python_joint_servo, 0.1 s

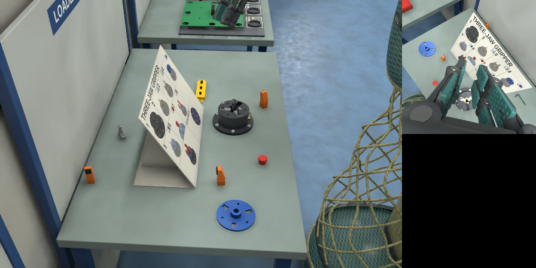R joints 144 16 40 118 107 24 46, 688 57 463, 39 31 -87, 62 -78 0, 21. Torso joints 831. Base. Camera 678 1152 944, 6 -77 -63, -100 -7 0
arm.servo_j([2.516, 0.271, 0.697, 2.066, 1.874, 0.427, 0.796])
arm.gripper.move(0.021)
torso.move(0.831)
base.move(0.000, 0.000, 0.000)

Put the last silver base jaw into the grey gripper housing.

arm.servo_j([2.518, 0.268, 0.698, 2.068, 1.874, 0.428, 0.800])
base.move(0.040, 0.002, 0.102)
